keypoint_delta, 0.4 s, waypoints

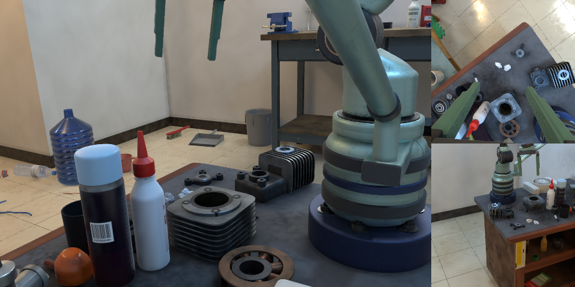R -52 35 672, -16 98 9, 96 13 26, 80. Camera 314, -1 29 96, 100 5 0

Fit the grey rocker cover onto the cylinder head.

R503503509491495511492502503
